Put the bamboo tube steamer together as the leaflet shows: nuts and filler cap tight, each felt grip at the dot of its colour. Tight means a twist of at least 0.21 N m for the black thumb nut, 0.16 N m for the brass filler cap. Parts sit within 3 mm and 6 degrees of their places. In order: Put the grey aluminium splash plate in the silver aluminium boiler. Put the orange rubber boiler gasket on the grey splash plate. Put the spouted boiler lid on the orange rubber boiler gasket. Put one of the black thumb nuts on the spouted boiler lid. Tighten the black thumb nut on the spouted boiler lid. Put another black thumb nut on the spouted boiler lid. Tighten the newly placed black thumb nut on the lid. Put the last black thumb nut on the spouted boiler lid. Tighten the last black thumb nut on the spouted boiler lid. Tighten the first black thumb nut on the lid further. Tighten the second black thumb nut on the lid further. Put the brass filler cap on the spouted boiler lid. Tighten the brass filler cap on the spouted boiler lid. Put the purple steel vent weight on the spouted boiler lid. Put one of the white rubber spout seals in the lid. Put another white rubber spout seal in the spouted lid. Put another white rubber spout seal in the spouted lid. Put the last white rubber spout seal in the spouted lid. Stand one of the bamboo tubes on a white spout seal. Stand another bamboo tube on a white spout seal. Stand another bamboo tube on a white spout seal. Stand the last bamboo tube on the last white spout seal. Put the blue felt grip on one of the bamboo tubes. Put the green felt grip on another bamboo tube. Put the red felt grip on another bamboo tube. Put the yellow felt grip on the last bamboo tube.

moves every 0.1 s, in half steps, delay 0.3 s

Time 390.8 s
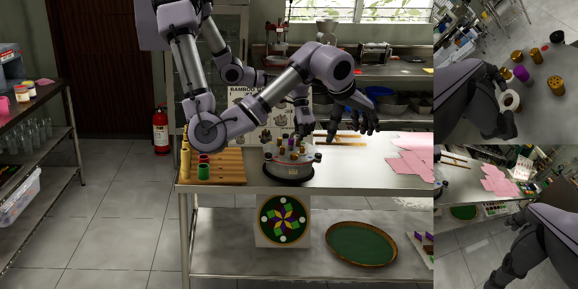C525 R584598476500600500584500555096t515488623i526605624m505606625r484606622l460602603e495591457 L589667622500600500485500599020t515478608i523430609m505456567r488458560l473461554e515595629

L500500500
hold
hold
L498502499
L498506499
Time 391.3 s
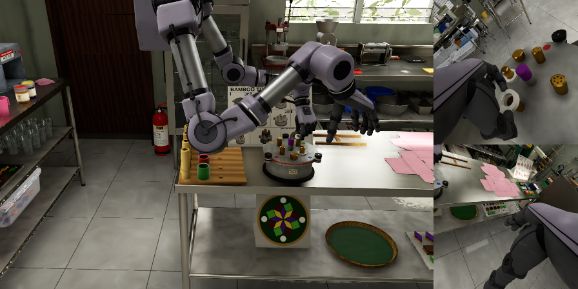C525 R584598476500600500584500555096t515488623i526605624m505606625r484606622l460602603e495591457 L590667622500600500485500599020t515478608i523430609m505456567r488458560l473461554e516595629

L498508499
L500510500
L500510500
L500510500
L499512502
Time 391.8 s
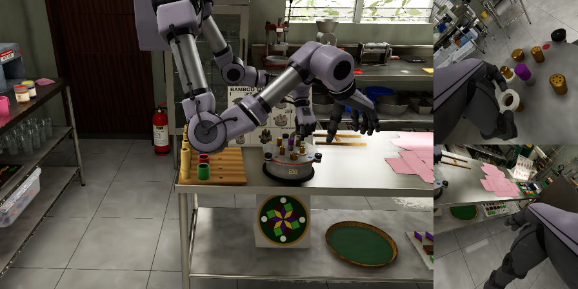C525 R584598476500600500584500555096t515488623i526605624m505606625r484606622l460602603e495591457 L590668622500600500485500599020t515478608i523430609m505456567r488458560l473461554e516595629

L502512501
L502510501
L503510499
L500512500
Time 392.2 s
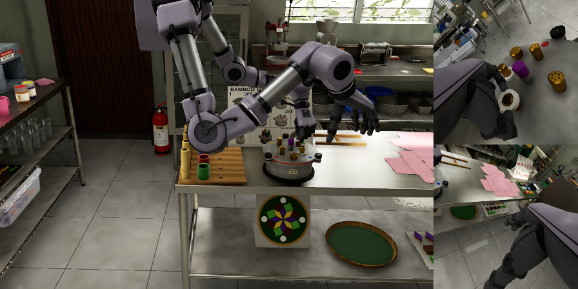C525 R584598476500600500584500555096t515488623i526605624m505606625r484606622l460602603e495591457 L590671622500600500485500599020t515478608i523430609m505456567r488458560l473461554e517594628

L500512500
L500510500
hold
L500502500
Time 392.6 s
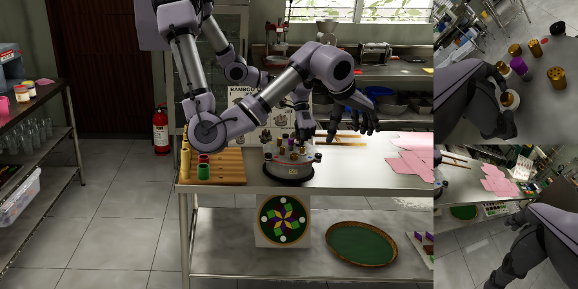C525 R584598476500600500584500555096t515488623i526605624m505606625r484606622l460602603e495591457 L590673622500600500485500599019t515477608i523431609m505456567r488458560l473461554e518594628

hold
hold
hold
Lt500499500i500501500
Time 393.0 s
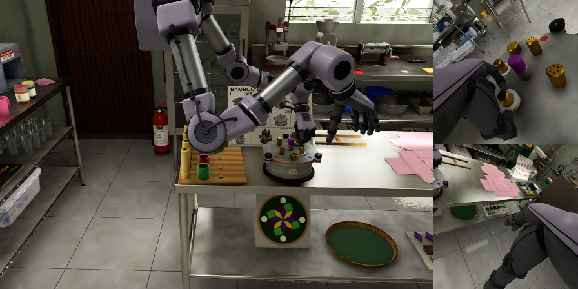C525 R584598476500600500584500555096t515488623i526605624m505606625r484606622l460602603e495591457 L590674622500600500485500599019t515478608i523431609m505456567r488458560l473461554e519593628

Lt501500500i500501500
L500498500t500501500i500499500
hold
Lt500502500i500499500
Lt500502500i500499500
Lt500505500i501495500
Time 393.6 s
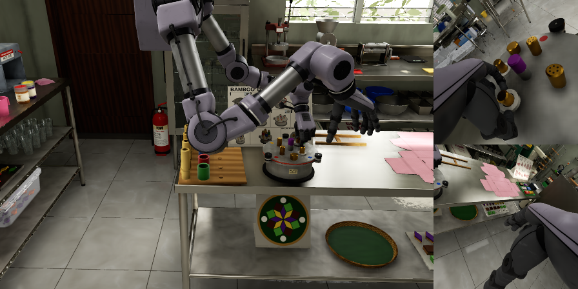C525 R584598476500600500584500555096t515488623i526605624m505606625r484606622l460602603e495591457 L590674622500600500485500599021t515478608i523430610m505456567r488458560l473461554e519594628

Lt500505500i501494500m500500503r500501503l500501502
Lm500500505r500501504l500501504
Lm500500505r500501505
Li500499500m500500504l500500503
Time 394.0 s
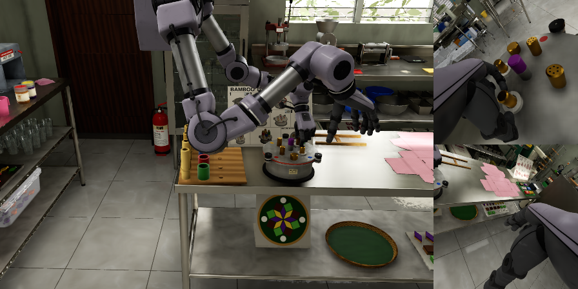C525 R584598476500600500584500555096t515488623i526605624m505606625r484606622l460602603e495591457 L590674622500600500485500599024t515481608i523428610m505456567r488458560l473461554e519594628

hold
hold
hold
L501488498r500500501
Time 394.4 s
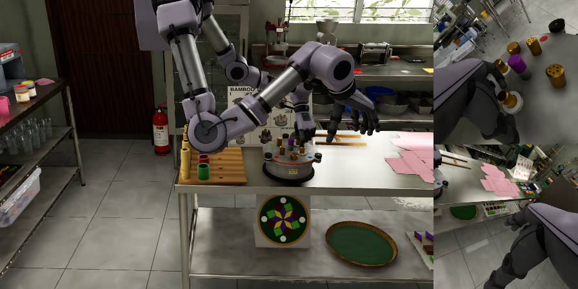C525 R584598476500600500584500555096t515488623i526605624m505606625r484606622l460602603e495591457 L590674622500600500485500599030t515485608i524423610m505456574r489460565l473462559e519594628

L501466498
L499448502500504500500
L493438505499510502500
L473442513499520502500
L443462522500532500500
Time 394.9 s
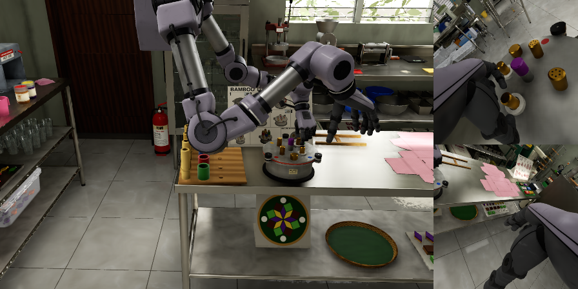C525 R584598476500600500584500555096t515488623i526605624m505606625r484606622l460602603e495591457 L590671621500600500485500599030t515485608i524423610m505456574r489460566l473462559e517594628

L422486527500538500500
L418506531499540502500
L422520529499540502500
L420528528499542502500
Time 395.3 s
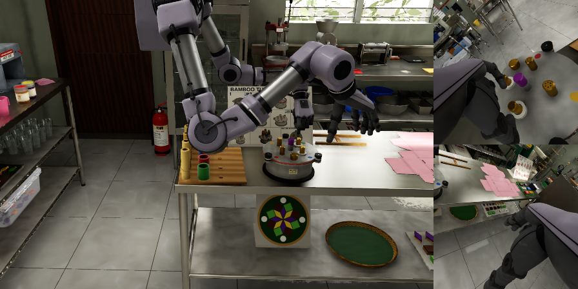C525 R584598476500600500584500555096t515488623i526605624m505606625r484606622l460602603e495591457 L585660624501600501499500600030t515485608i524423610m505456574r489460566l473462559e511597632

L415534528499540502500
L413536533499534502500
L409536536499524502500
L401538538
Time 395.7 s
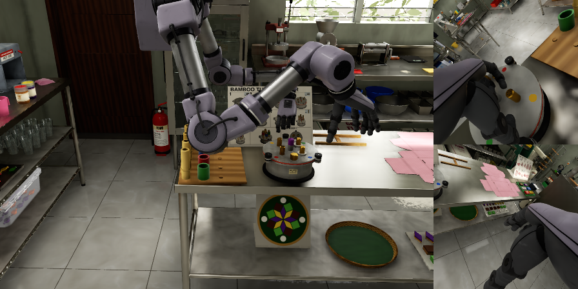C525 R584598476500600500584500555096t515488623i526605624m505606625r484606622l460602603e495591457 L565664630501600500531500595030t515485608i524423610m505456574r489460566l473462559e499599637

L396542538
L394542539
L396542538
L395546540
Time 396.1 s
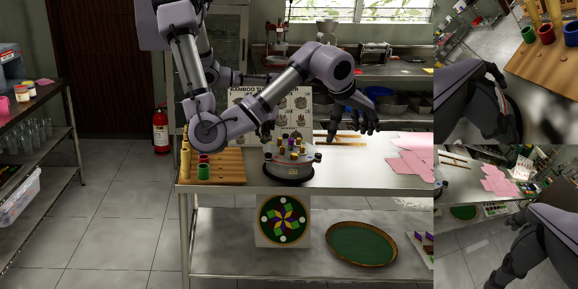C525 R584598476500600500584500555096t515488623i526605624m505606625r484606622l460602603e495591457 L549670637500600500544500590030t515485608i524423610m505456574r489460566l473462559e488600642

L395546540
L398542539
L403536537
L417530533
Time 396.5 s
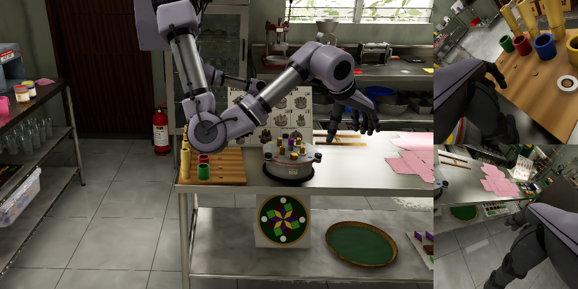C525 R584598476500600500584500555096t515488623i526605624m505606625r484606622l460602603e495591457 L524681646500600500544500590030t515485608i524423610m505456574r489460566l473462559e467596652

L443520522
L475508509
hold
hold
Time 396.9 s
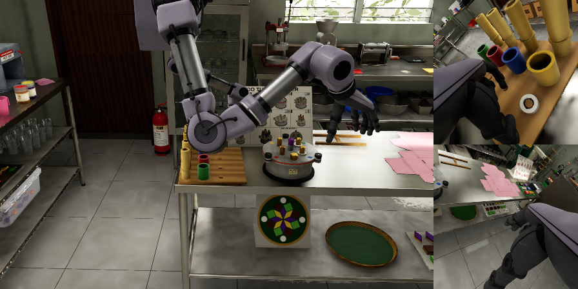C525 R584598476500600500584500555096t515488623i526605624m505606625r484606622l460602603e495591457 L507687652500600500544500590030t515485608i524423610m505456574r489460566l473462559e459592655

L500500500
L500512500
L501530498
L504540497
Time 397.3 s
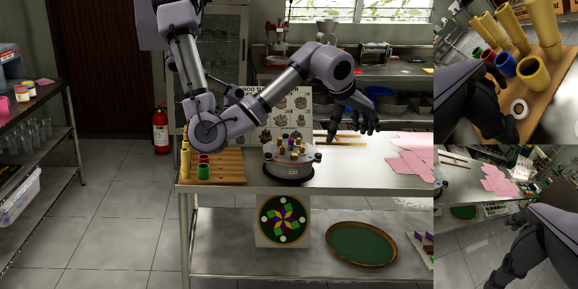C525 R584598476500600500584500555096t515488623i526605624m505606625r484606622l460602603e495591457 L503688654500600500544500590030t515485608i524423610m505456574r489460566l473462559e457591656

L501540498
L499536502503502499500
L500530500
L503522499
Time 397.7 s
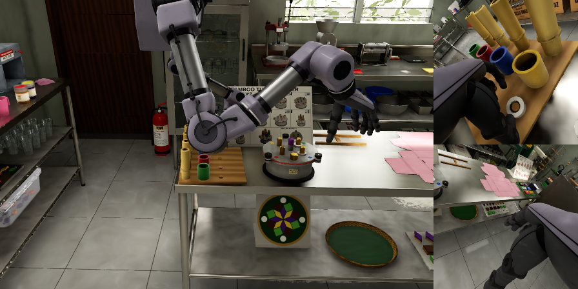C525 R584598476500600500584500555096t515488623i526605624m505606625r484606622l460602603e495591457 L504694653500600499544501590030t515485608i524423610m505456574r489460566l473462559e462595652

hold
hold
L500502500
hold
